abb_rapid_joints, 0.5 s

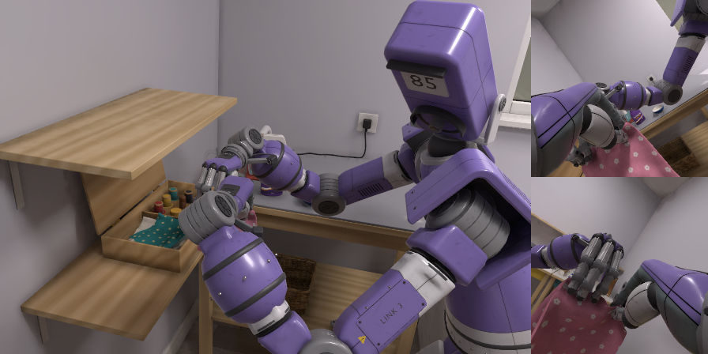R joints 73 11 -26 90 88 -70 -37, 529 80 242, 4 64 -76, 13 75 64, 0, tips 14 40 123, 22 50 126, 5 50 125, -13 47 121. L joints 62 32 -11 104 107 -83 -44, 457 81 243, 3 -62 -79, -1 79 -62, 0, tips 14 -39 125, 21 -53 126, 6 -52 127, -13 -48 122. Torso joints 444. Base. Camera 241 864 676, 20 -90 -40, -97 -25 6
T_ROB_R: MoveAbsJ [73.1,11.4,-25.6,90.0,87.8,-69.7,-37.3], vmax, fine, tool0;
T_ROB_R: g_MoveTo 0.0;
T_ROB_R: Set_thumb [14.3,39.9,123.5];
T_ROB_R: Set_index [21.5,50.3,125.6];
T_ROB_R: Set_middle [5.0,50.0,124.7];
T_ROB_R: Set_ring [-12.7,46.7,121.4];
T_ROB_L: MoveAbsJ [62.3,31.7,-10.9,104.3,107.4,-82.9,-43.5], vmax, fine, tool0;
T_ROB_L: g_MoveTo 0.0;
T_ROB_L: Set_thumb [14.2,-39.3,124.6];
T_ROB_L: Set_index [20.8,-53.3,125.6];
T_ROB_L: Set_middle [6.0,-52.0,127.2];
T_ROB_L: Set_ring [-13.1,-48.1,122.1];
Set_torso [443.8];
Set_base [0.0,0.0,0.0];

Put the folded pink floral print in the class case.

T_ROB_R: MoveAbsJ [77.3,11.7,-25.0,93.7,86.7,-70.3,-34.1], vmax, fine, tool0;
T_ROB_R: Set_thumb [20.3,73.2,105.4];
T_ROB_R: Set_index [18.5,28.1,114.2];
T_ROB_R: Set_middle [5.0,40.7,119.7];
T_ROB_R: Set_ring [-12.6,46.4,121.2];
T_ROB_L: MoveAbsJ [66.5,32.3,-9.7,107.5,107.7,-82.8,-40.9], vmax, fine, tool0;
T_ROB_L: Set_thumb [19.9,-77.3,104.6];
T_ROB_L: Set_index [19.3,-32.0,115.4];
T_ROB_L: Set_middle [4.8,-36.5,118.8];
T_ROB_L: Set_ring [-12.9,-47.8,121.6];
Set_torso [393.5];
Set_base [0.2,0.0,0.0];
